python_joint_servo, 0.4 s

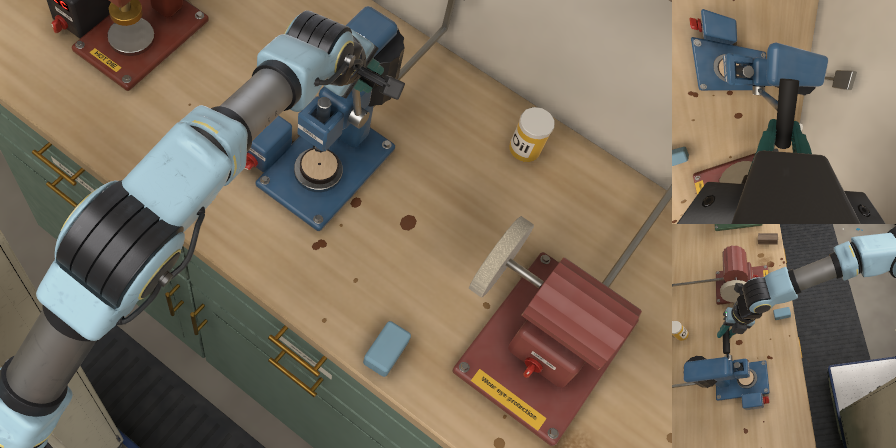R joints 18 33 24 75 -19 41 -80, 891 -160 1230, 56 0 -83, 83 0 56, 20. Torso joints 747. Camera 192 -556 2298, 40 24 -89, 62 -79 6
arm.servo_j([0.308, 0.568, 0.420, 1.313, -0.331, 0.714, -1.402])
arm.gripper.move(0.020)
torso.move(0.747)

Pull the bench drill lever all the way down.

arm.servo_j([0.307, 0.570, 0.420, 1.309, -0.331, 0.717, -1.403])
arm.gripper.move(0.001)
